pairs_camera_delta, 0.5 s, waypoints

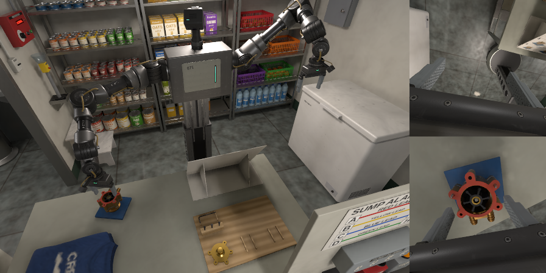R -497 282 1085, 4 78 63, -99 -5 12, 89. L 549 -256 1145, 4 78 63, -96 19 -19, 110. Base. Camera 1023, -4 -78 -63

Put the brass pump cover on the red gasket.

R: position x=-46 y=+11 z=-24 rotation rx=+0.4 ry=+3.8 rz=+3.3 grip=-47 | L: position x=-1 y=-1 z=-1 | base forward=+0 left=+0 turn_left=-0.1
